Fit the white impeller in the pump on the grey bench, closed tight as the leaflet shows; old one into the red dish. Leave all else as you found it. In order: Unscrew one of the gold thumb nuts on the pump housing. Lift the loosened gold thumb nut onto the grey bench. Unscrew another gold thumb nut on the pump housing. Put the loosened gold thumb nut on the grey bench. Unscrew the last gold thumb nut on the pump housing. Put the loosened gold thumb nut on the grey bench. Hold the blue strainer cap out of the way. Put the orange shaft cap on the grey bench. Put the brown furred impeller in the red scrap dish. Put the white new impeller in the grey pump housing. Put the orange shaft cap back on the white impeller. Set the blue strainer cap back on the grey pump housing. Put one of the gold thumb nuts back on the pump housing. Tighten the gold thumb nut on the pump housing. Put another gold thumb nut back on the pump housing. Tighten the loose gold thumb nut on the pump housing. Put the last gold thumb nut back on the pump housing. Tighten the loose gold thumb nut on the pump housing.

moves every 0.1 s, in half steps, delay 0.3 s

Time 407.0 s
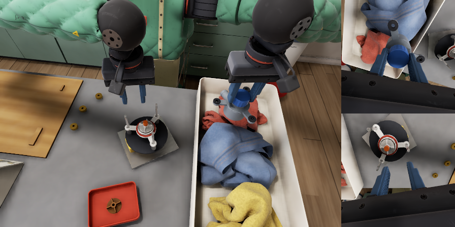C555 R478612339500600500401500484036e360565385 L544601331500600501400500494040e646583395

R425564575502444500500e424562541 L401498503
R427574574502444502500 L399498503
R429576570500446502500 L401496503e424482449
R432578568500446500500 L399496505e420480451
R440576561500450500500 L399496505e416480452
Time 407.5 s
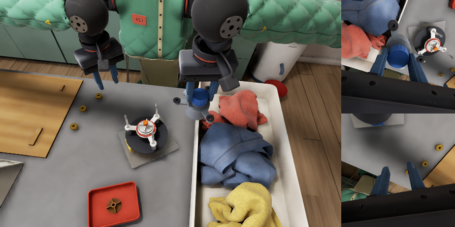C555 R457621360500600500422500438036e336576397 L519601331500600501400500494040e630577381

R454568546502456500500 L405500503
R475556528502466500500 L428516501
R491542513500478500500 L452534502
R502520502500490502500 L480544502
L496546504
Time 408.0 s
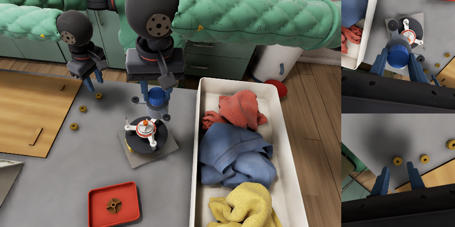C555 R440641375500600500457500410036e320591409 L494601331501600501400501494040e611572369

L502540502
L502526502
L502512502
hold
hold
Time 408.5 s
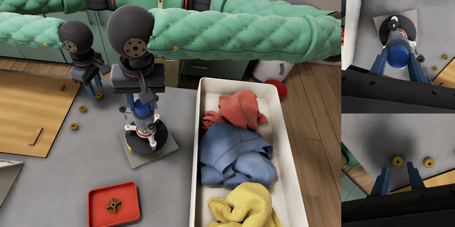C555 R439647376499600500467500406036e318595410 L487612331500600501400500494040e606576365

hold
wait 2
R504498502 L506498503
R506498501
L506498503
R502496502
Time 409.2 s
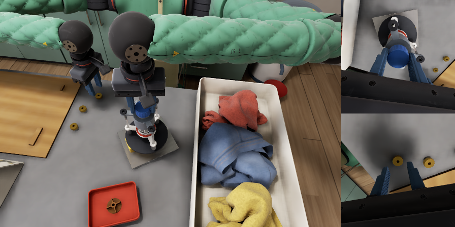C555 R439647376499600500466500406036e318595410 L487614331500600501400500494040e606577365

hold
hold
R502506502 L500498502
R502520500 L500502502
R500532500 L500506502
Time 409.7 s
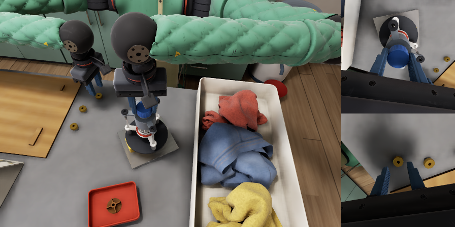C555 R439647376499600500466500406036e319595409 L487614331500600501400500494040e607577365

R500538502e498520498 L500508502e496504496
R500534504 L500506502
R502524502 L502504502
R502514502 L502506502
R502504502500500500464 L502508502
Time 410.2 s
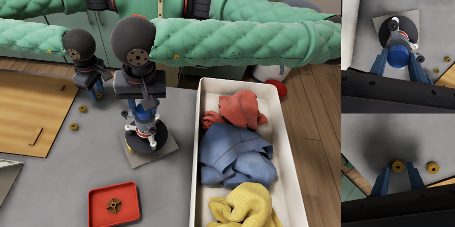C555 R439654376499600500466500406036e319598409 L487616331500600501400500494040e607578365

L502510502
L502510502
L502506502
L500502502
hold
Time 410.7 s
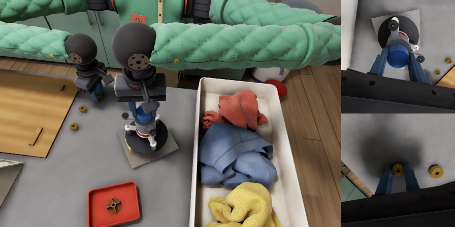C555 R439657376500600500466500406022e318600409 L487619331500600501400500494040e607579365

hold
L502496502
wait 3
L500500502
L500502502
L500504502
L502504502
L502506502
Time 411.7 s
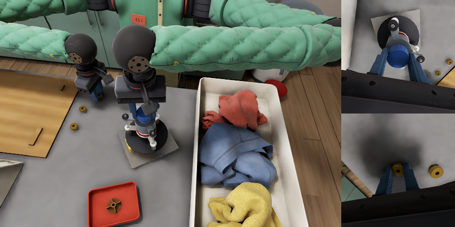C555 R439657376500600500466500406022e318600409 L487620331500600501400500494040e607579365

L502506502
L502508502
L502508502
hold
hold
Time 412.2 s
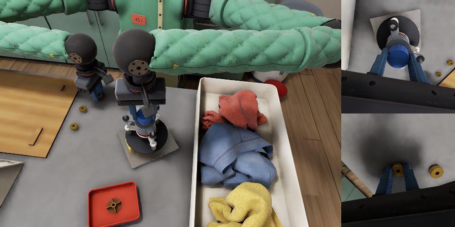C555 R439657376500600500466500406022e318600409 L487622331500600501400500494040e608580364

L500500502500500500516
hold
hold
hold
hold
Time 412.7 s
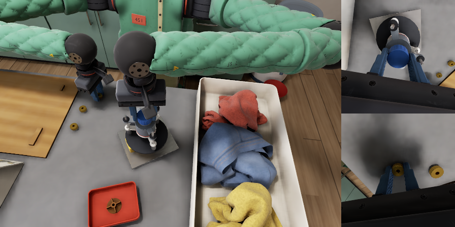C555 R439657376500600500466500406022e318600409 L487623331500600501400500494041e608581364

R502490502
R502482502 L502496502
R502474500 L502486502
R502468500500496500500 L502476502
R504456498500480500500 L502462502
R511446491500460500500 L504454502
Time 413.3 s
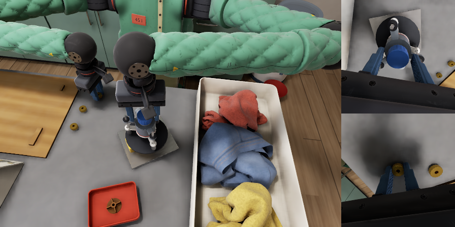C555 R439655376500600500466500406022e318599409 L487623331500600501400500494056e608581364

R529432472500436500500e529476468 L514448501e501482506
R544420454500418500500e547472450 L532446501e515484513
R555414443500406500500e560474439 L566450500e542492526
R562410437500398500500e566480434 L596456501e565504538
R564410438498400500500e570482436 L612460502e576512545
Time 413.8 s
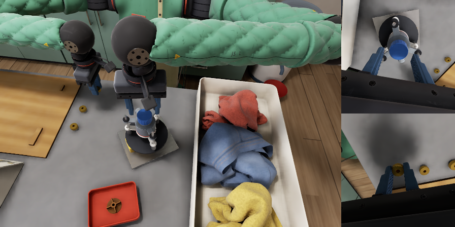C555 R442644373500600500493500400022e321594407 L488614331500600501400500494056e608577365

R564410436498398500500e574486436 L616460503e578514549
R565418430498396500500e580492433 L616460503e576514553
R569434426498396500500e585500431 L612460502e566514550
R574458418498394500500e593510430 L612462500e566516552
R580476413500394500500e601518429 L614462500
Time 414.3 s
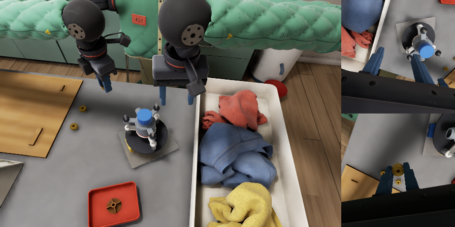C555 R457621357500600500573500431022e338587391 L511603331500600500400500494056e625577377

R580490413500398500500e600524435 L612462502
R580494413498400500500e600516443 L610460502
R574496418498406498500e590486460 L602462503e547500554
R563496429498420498500e579482469 L586468504e536492547
R545496450496442498500e562498476 L560474503e523498530
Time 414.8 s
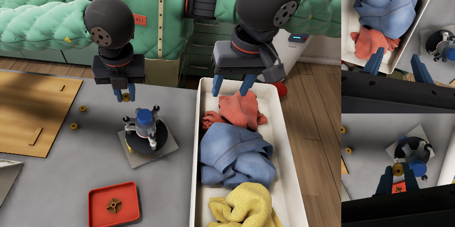C555 R477611336500600501598500518022e362588375 L541594331499600501400499494056e643580393

R529500466498460500500 L540484502e513506515
R512500481498480500500 L518490502
hold
hold
hold
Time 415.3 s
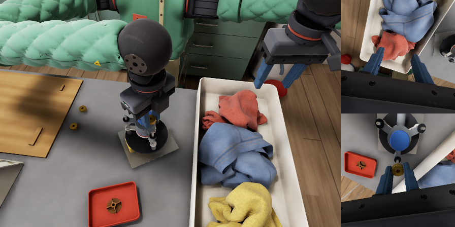C555 R493611320500600500569500573022e380585368 L562588332500600501400500494056e652580405

L498496502
hold
L496496502
R496498504 L494496501
hold
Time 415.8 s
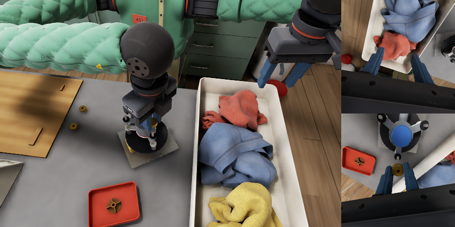C555 R494611318500600500567500575022e381585368 L563587332500600501400500494056e652580406

R496496504
hold
hold
R500506504
R498516502
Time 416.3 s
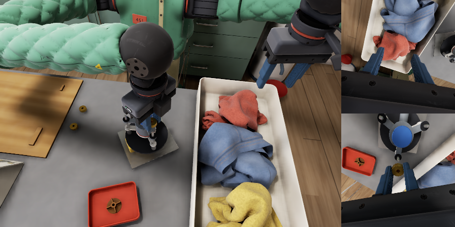C555 R493611319500600500567500574022e380585368 L562587331500600501400500494056e652579405

R498528502
R498530502
R498526502
R498518502500502500500 L498496504
R498512504500516500500
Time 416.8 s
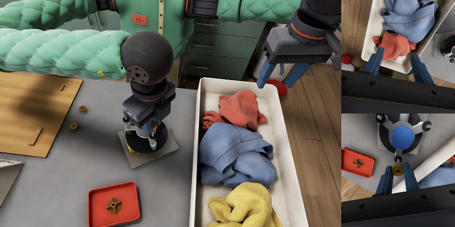C555 R493616319500600500567500575022e380588367 L562587331500600501400500494056e652579405

R500508504500534500500e504502498
R498504502500554500500e506494499
R498504502500566500500
R498506502498566498500
R498508502498558500500
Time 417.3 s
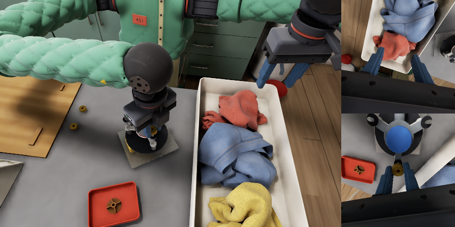C555 R493620319500600500578500563022e379590367 L562587331500600501400500494056e652579405

R498508502500534500500
R500508502e506506497
R500508502
R498506504
hold
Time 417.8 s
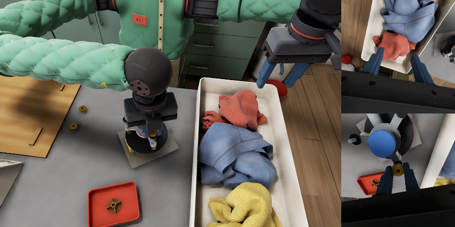C555 R493623318500600500598500522022e378589368 L562587331500600501400500494056e652579405

R498500502
hold
hold
R498498502500546500500
R498498502500592500500e508490499
R498500502500612500500
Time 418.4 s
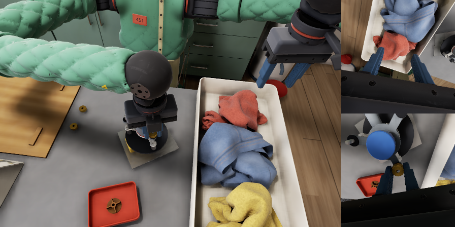C555 R493625319500600500598500522022e378589368 L562587331500600501400500494056e652579405

R498498502500612500500e510480501
R498498502500614500500
R498498502500616500500e508480503
R498498502500616500500
R498498502500614500500e510482501
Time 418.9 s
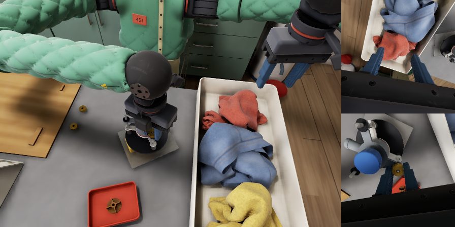C555 R493625319500600500583500445022e378585369 L562587331500600501400500494056e652579405

R498498502500614500500
R498498502500614500500e510478503
R498498502500612500500
R496498502500614500500e510474505
R496498502500614500500
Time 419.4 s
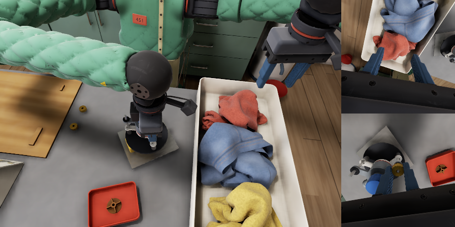C555 R493625319500600500496500400022e378579370 L562587331500600501400500494056e652579405

R496498502500616500500e514472505
R498498502500614500500
R498498502500616500500e516472505
R498498502500614500500
R498498502500616500500e518468506
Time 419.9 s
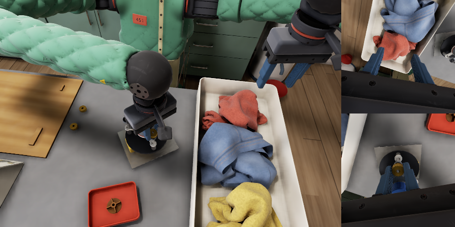C555 R493625319500600500413500451022e378571373 L562587331500600501400500494056e652579405

R496498502500612500500
R498498502500612500500e519466508
R498498502500612500500
R498498504500614500500e523466510
R498498504500616500500
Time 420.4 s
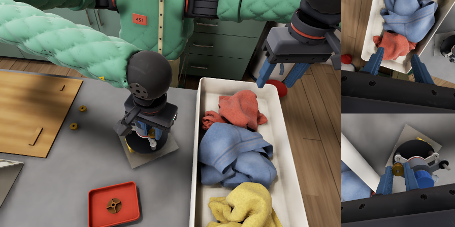C555 R493625319500600500413500549022e380561376 L562587331500600501400500494056e652579405

R498498504500606500500e527466509
R498498504500568500500
hold
hold
hold
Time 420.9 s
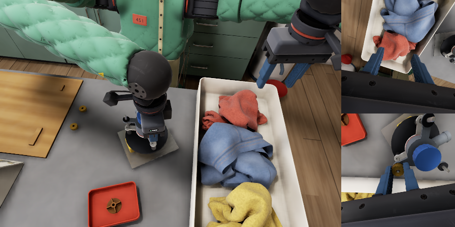C555 R493625319501600500491500600022e383551381 L562587331500600501400500494056e652579405

R498498504500500500515
R498498504500500500511
hold
hold
R498496502500492500500
R498496502500456500500
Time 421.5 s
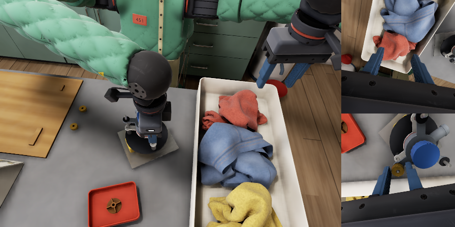C555 R493625319500600500496500600034e384549382 L562587331500600501400500494056e652579405

R498496502500416500500e498542476
R498498502500394500500
R500496502500392500500e498550474
R500498504500392500500
R498498502500392500500e500548478
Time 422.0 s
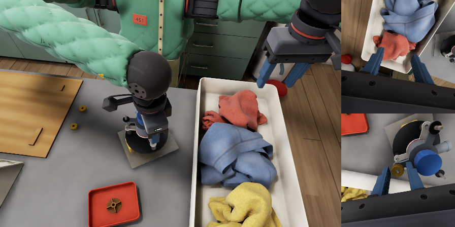C555 R493625319500600500458500591033e382553380 L562587331500600501400500494056e652579405

R498500502500390500500
R498498502500392500500e502544480
R498496504500392500500
R498496504500388500500e504542480
R498498502500390500500
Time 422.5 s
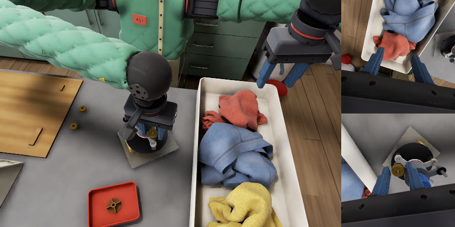C555 R493625319500600501401500517033e380563376 L562587331500600501400500494056e652579405

R500498502500392500500e508538483
R498498502500392500500
R500496502498392500500e507536485
R498498502500392500500
R498498504500392500500e507534487
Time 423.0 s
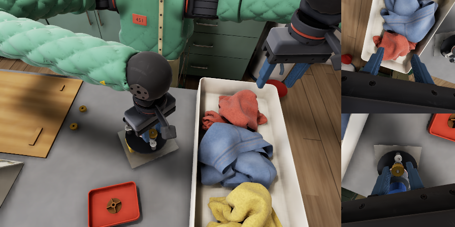C555 R493625319500600501432500427033e378572372 L562587331500600501400500494056e652579405

R498498502500388500500
R500496502498388500500e509532487
R500498502500388500500
R498496504500390500500e509528489
R498498502500392500500
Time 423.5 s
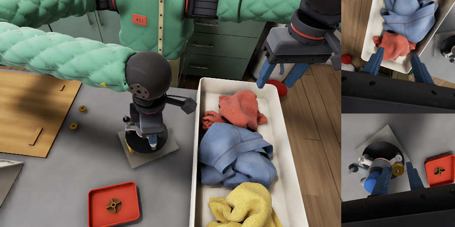C555 R493625319500600500522500402033e378580370 L562587331500600501400500494056e652579405

R498496502498394500500e509530489
R498498502500404500500
R498498504500416500500e509522491
R500498502500438500500
R500494502498456500500
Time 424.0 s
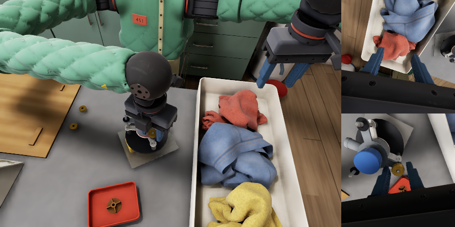C555 R493625319500600500593500463033e378586368 L562587331500600501400500494056e652579405

R498496502500476500500
hold
hold
R500498504500500500467
hold
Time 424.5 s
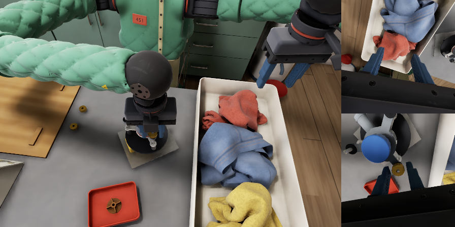C555 R493625318500600500600500504033e378589368 L562587331500600501400500494056e652579405

hold
R498498502
R498498502498508500500
R498498502498544500500e506496499
R498498502500584500500
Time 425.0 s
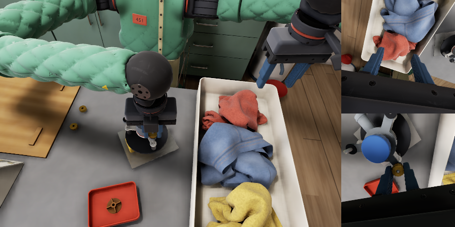C555 R493625319500600500600500505022e378589368 L562587331500600501400500494056e652579405

R498498502500606500500e506484503
R498498502500610500500
R498498502500610500500e506482503
R498498502500610500500
R498498502498610500500e506482503
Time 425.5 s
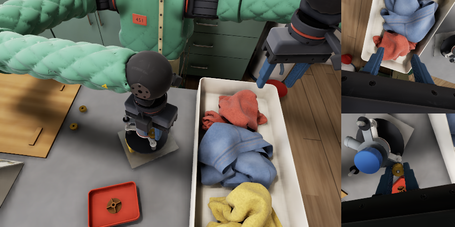C555 R493625319500600500585500448022e378586368 L562587331500600501400500494056e652579405

R498498502498608500500
R498498502500610500500e510480503
R498498502500612500500
R498498502500608500500e512476503
R498498502500608500500
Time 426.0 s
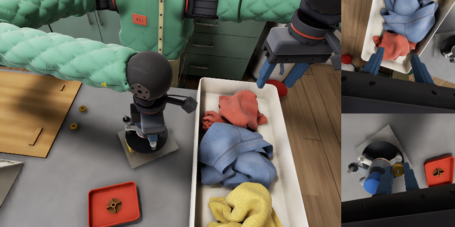C555 R493625319500600500504500400022e378580370 L562587331500600501400500494056e652579405

R498498502500610500500e512476503
R498498502500610500500
R498498502500608500500e514474505
R498498502500612500500
R498498502500610500500e516472505
